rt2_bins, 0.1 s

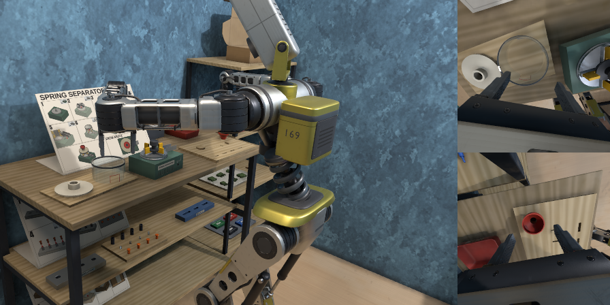R 565 -427 103, 0 0 -100, -100 -7 0, 79. L 511 226 111, 0 0 -100, -43 -90 0, 91. Base. Camera -536 1004 573, 56 -76 -33, -79 -61 8

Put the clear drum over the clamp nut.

0 128 128 128 128 128 128 72 129 130 127 128 128 142 51 128 128 128
